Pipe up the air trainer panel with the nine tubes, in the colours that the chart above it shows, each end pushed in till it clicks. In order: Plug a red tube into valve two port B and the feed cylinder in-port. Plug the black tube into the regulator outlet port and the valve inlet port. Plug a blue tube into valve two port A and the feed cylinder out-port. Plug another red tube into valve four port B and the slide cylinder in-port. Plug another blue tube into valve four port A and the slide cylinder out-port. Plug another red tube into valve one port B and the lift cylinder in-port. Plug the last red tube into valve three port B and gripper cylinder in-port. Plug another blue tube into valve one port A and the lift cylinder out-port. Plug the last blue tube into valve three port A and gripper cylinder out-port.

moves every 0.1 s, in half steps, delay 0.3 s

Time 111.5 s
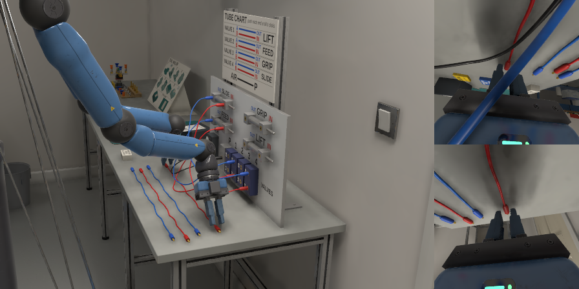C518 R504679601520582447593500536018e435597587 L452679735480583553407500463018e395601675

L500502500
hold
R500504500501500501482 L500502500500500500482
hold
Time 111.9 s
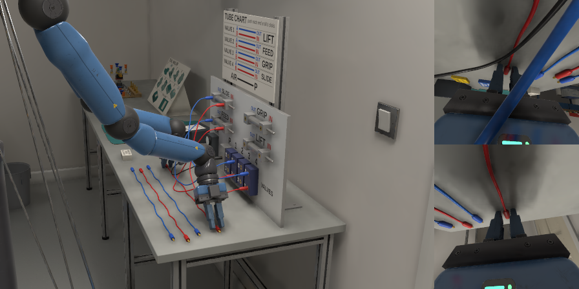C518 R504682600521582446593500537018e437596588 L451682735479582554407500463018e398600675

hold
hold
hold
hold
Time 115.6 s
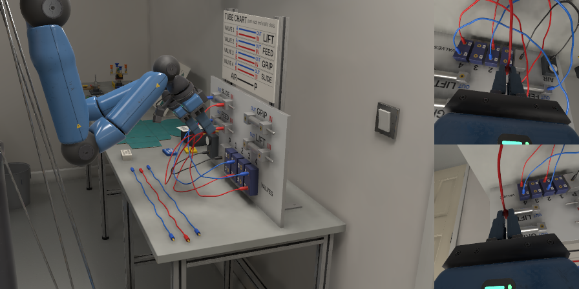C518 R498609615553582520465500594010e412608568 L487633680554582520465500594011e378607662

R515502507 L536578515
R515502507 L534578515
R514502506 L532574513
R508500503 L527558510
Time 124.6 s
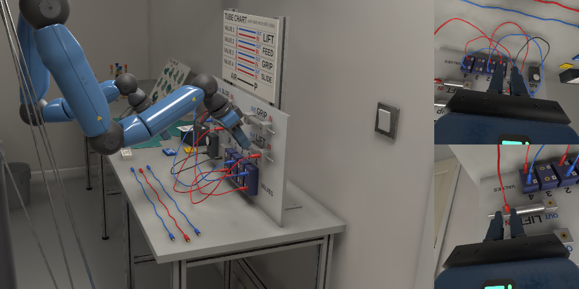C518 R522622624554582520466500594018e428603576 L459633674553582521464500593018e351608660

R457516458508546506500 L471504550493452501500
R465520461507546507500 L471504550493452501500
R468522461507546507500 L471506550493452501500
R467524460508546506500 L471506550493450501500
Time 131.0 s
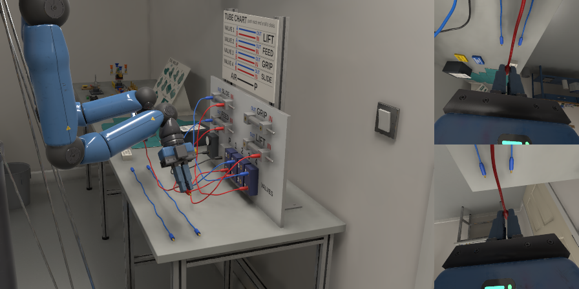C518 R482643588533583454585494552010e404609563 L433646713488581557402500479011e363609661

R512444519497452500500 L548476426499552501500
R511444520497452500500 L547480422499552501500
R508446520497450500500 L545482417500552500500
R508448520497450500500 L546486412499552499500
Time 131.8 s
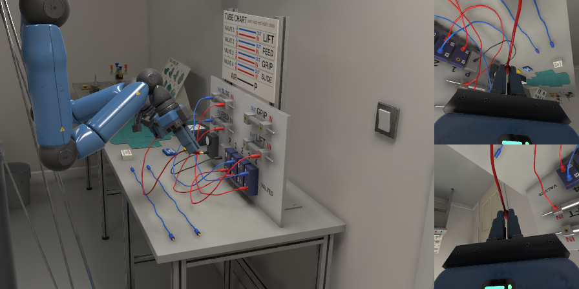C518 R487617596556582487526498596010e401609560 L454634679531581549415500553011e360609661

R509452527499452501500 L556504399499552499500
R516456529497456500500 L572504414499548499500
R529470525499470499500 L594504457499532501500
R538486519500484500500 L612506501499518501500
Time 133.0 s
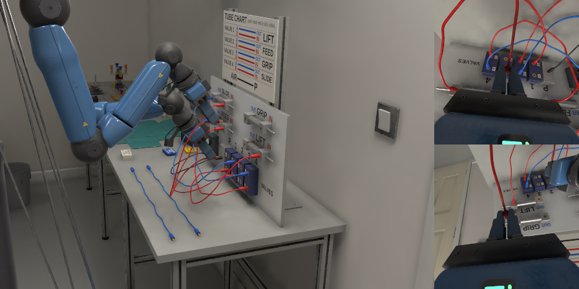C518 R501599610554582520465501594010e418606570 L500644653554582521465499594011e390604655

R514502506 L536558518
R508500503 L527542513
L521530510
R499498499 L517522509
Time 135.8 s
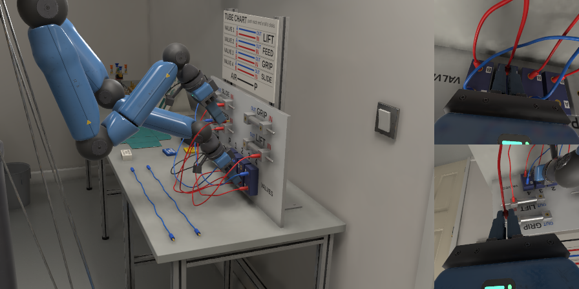C518 R505600611554582520465500594010e422605571 L520668661554582521465500594010e415591656

L503500500500500500508
L503500500
hold
hold
hold
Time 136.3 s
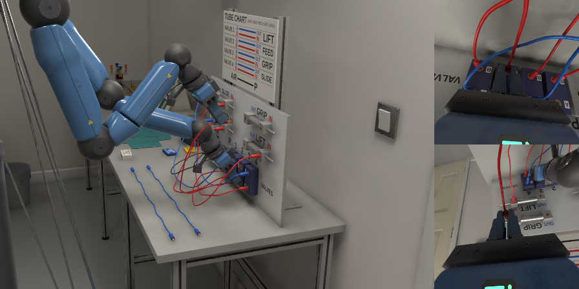C518 R506600612554582520465500594010e422605572 L520668661553582520465500594010e414592656

L499496501
L489480497
R500498503 L477462494
R507500510 L463446494
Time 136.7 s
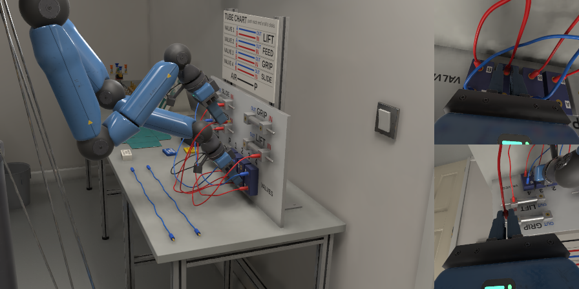C518 R506600611554582520465500594010e422605571 L521668661554582521465500594018e415592656

R515500519 L455434496
R525500529 L445420498
R532502533 L435410496
R535506533 L429414496
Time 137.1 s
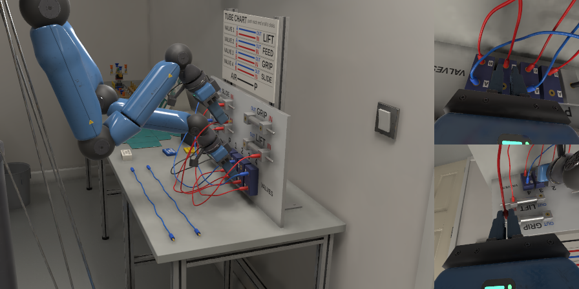C518 R507600613554582520465500594010e423605572 L516660660554582520465500594018e407597656

R533506529 L427426493
R531510523 L421448487
R528516518 L420470483
R528518512 L418484481500500500500
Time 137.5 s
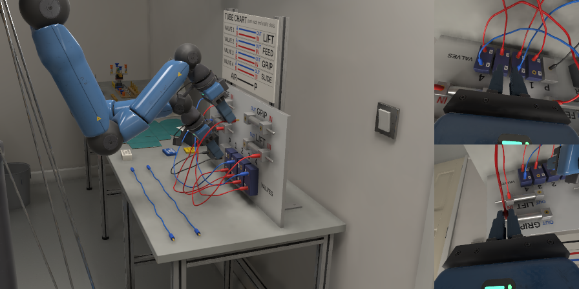C518 R514601619554582520465501594010e428603576 L502642660554582520465500594018e392604657

R528520509 L418492481
R527520510 L424496482
R525518509 L437496486
R525514509 L461498491
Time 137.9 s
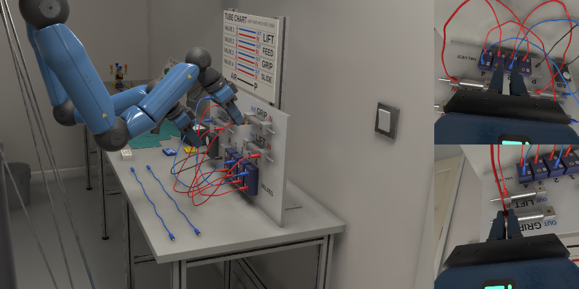C518 R521604624554582520465501594010e432601578 L485633656554582520465500594018e377608658

R522512509 L485500495
R518506507 L496502499
R515502505
R514500506 L500500500
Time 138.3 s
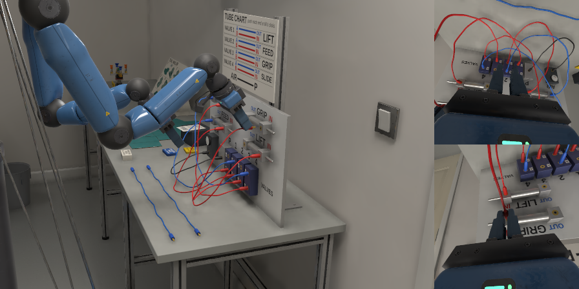C518 R526609626554582520465501594010e434600579 L471632653554582520465500594018e366609659

R514498506
R515498505
R520498506501500499500
R524496508501500496500
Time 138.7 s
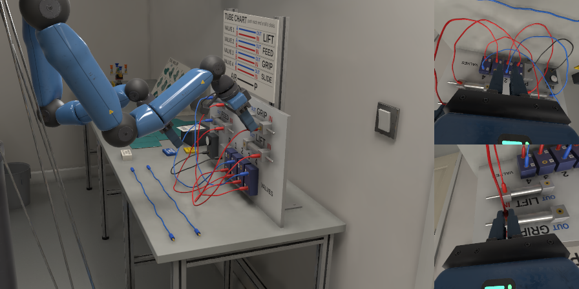C518 R530610627554582520465500594010e437598580 L471633653554582520465500594018e365609659

R525496509
R524496508503500494500
hold
hold
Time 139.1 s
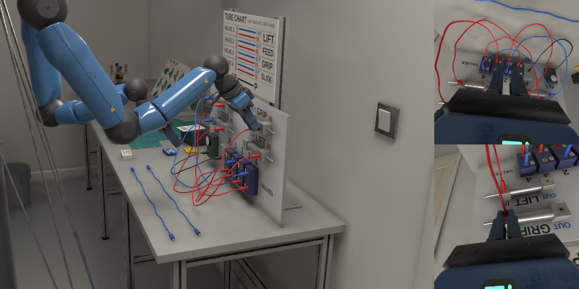C518 R532610628553582520464500593010e439597581 L470632653554582520465500594018e365609659

hold
hold
L508504503
L510504504
L508504503
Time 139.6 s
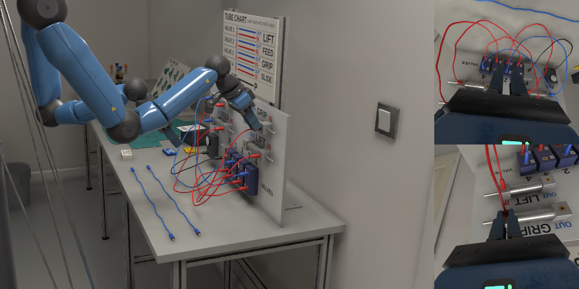C518 R533610628553582520464500593010e440596582 L470632653554582520465500594018e365609659

hold
hold
R511498503501502496500
R504498501500502497510
R503498500500500497508
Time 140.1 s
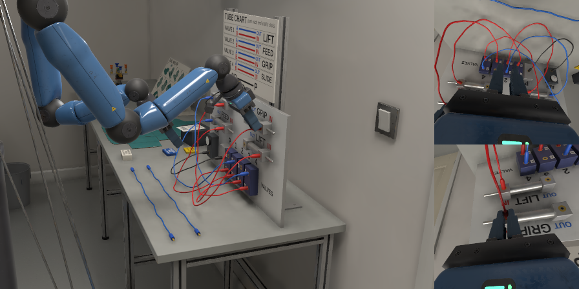C518 R533610628553582520464500593010e440597582 L471633653554582520465500594018e366609659

hold
R504498501501500499500
hold
R500500500
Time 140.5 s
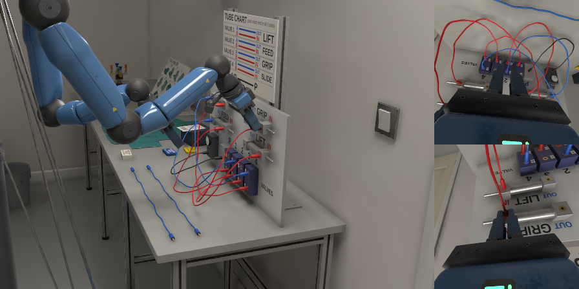C518 R533610628553582520464500593010e439597582 L472633653554582520465500594018e366609659

R497498500
R487482496
R475466491499500501500
R454464484
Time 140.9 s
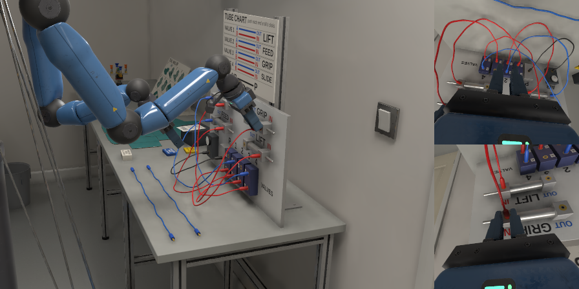C518 R533610628553582520464500593018e439597582 L472633653554582520465500594018e366609659

R433470476
R413478464501504501500
R399482456504512501500
R393490450506524500500 L499498501
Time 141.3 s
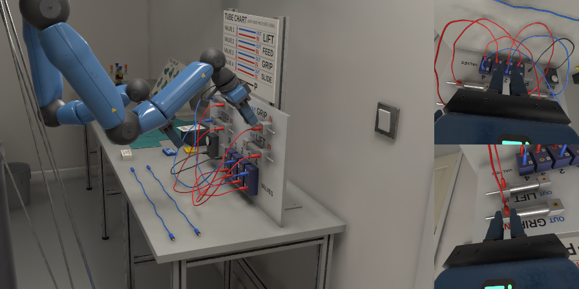C518 R528604626553582520464500593018e438598581 L472633653554582520465500594018e366609659

R396500444507534502500 L496500507500496500500
R413512447510542504500 L488502525497484500500
R436524456511546506500 L479502548496472501500
R460534467508546506500 L472504566493462501500
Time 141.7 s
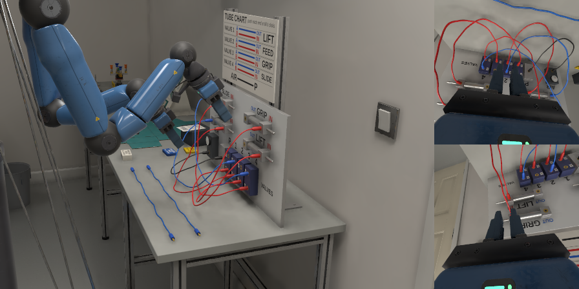C518 R510600619554582518471498596018e424604575 L472633653554582520465500594018e366609659

R478538474507544507500 L467506579493454501500
R489540480507540507500 L466504583494450503500
R496540484507538507500 L463504580493450504500
R497538486506536506500 L465504579493452501500
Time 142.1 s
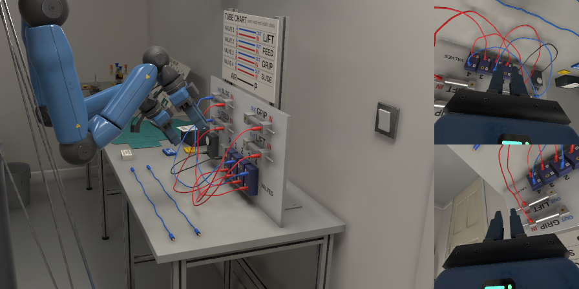C518 R492604607556583505507490599018e411608568 L467633663549583527447503585018e364609660

R497538486507536504500 L463506577493452501500
R497538486507536504500 L462506578494452503500
R499536487507536507500 L462504578494452503500
R497536489507534507500 L463504577493452501500
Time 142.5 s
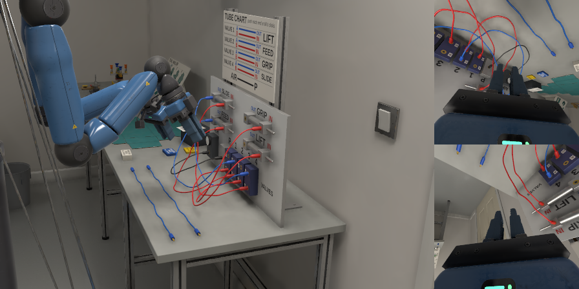C518 R490613603552585493536486592018e408608566 L459635681535585538420506559018e363609660

R497538489507534504500 L463504577493450501500
R499540487507536504500 L463504577494450503500
R497540489506536506500 L462504576494452503500
R497542489506536506500 L463508574493452504500
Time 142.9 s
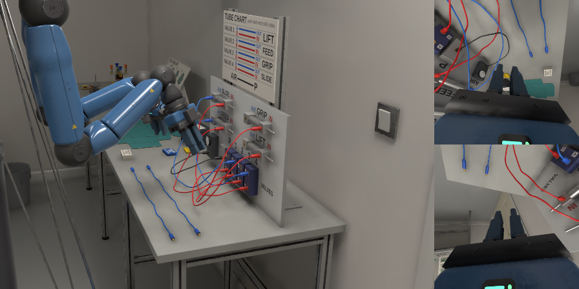C518 R490621600544588485561483578018e409608566 L451636698518588543404508526018e365609661

R496548487504536507500 L463516574493452504500
R497562489501534513500 L465530570493454504500
R497578491498530516500 L469548563493458504500
R499590496494520517500 L481574541496474504500
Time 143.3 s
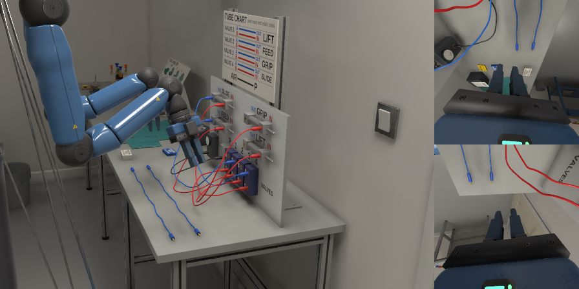C518 R489631598536591477580483557018e409608567 L442637715500591542401506487018e371608664

R500598497490506518500 L494592514499492504500
R499594499491500511500 L500592500
R497582500496500504500 L500582497
R499564501 L500566497
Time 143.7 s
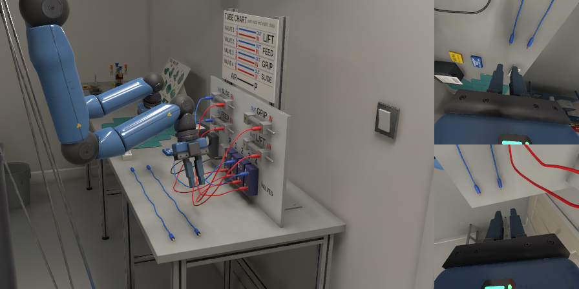C518 R489648596519593469592493538018e413607569 L436649728486593535409501459018e376607668

R500548500 L500550497
R500530500 L501530499
R500512500 L500514500
R500504500 L500504500
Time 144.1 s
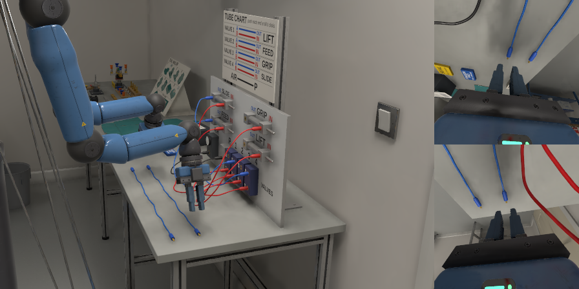C518 R489667596514592465593500537018e415607570 L436667729484593534409500458018e376607668

hold
hold
hold
L500500500
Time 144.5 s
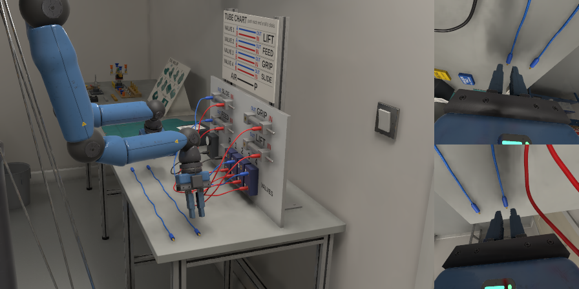C518 R489671596514593465593500538018e416607571 L436672728485593535409500459018e376607668

R500500500 L500502500
R500508500493500498500 L499508501507500504500
R501518499483500494500 L497516500515502507500
R500526497478500491500 L497524500521504510500
R500530497476498490500 L494528500524504510500
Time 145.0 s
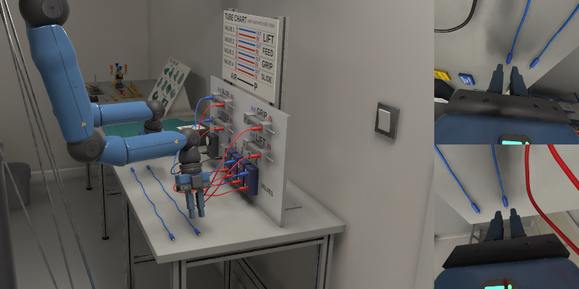C518 R489671596514593465593500538018e416607570 L436672728485593535409501459018e376607668

R501526499482498493500 L496526501518504507500
R499522499490500496500 L496522501510502504500
R499522499494500497500 L499522501
R499522499499500499500 L499522501503500500500
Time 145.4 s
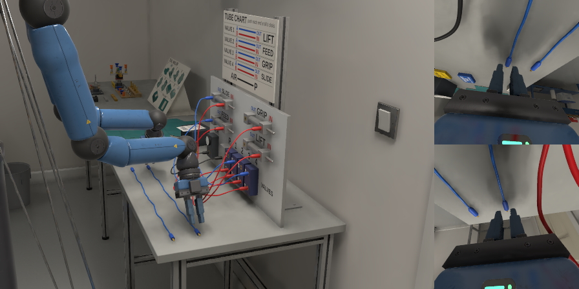C518 R489677595520585451593500538018e418606574 L435677729479585548408500461018e377607667

R500514500
hold
L499502499
hold
